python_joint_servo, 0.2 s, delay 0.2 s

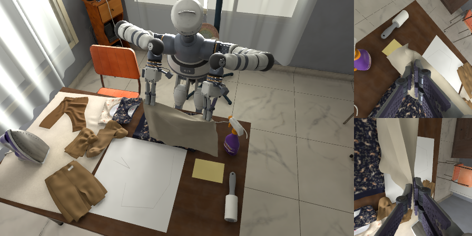R joints 156 16 73 81 -79 -77 153, 539 -52 316, 59 0 -81, 81 0 59, 2. L joints 143 43 88 95 -94 -86 -83, 539 208 289, 58 1 -81, 58 -71 40, 3. Torso joints 380. Camera 1167 271 1064, -59 -19 -78, -27 96 -3
right.servo_j([2.730, 0.280, 1.277, 1.417, -1.385, -1.342, 2.668])
right.gripper.move(0.002)
left.servo_j([2.498, 0.758, 1.543, 1.666, -1.640, -1.504, -1.452])
left.gripper.move(0.003)
torso.move(0.380)

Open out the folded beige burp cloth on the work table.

right.servo_j([2.641, 0.297, 1.214, 1.441, -1.556, -1.155, 2.732])
right.gripper.move(0.000)
left.servo_j([2.394, 0.744, 1.489, 1.636, -1.796, -1.325, -1.440])
left.gripper.move(0.000)
torso.move(0.381)
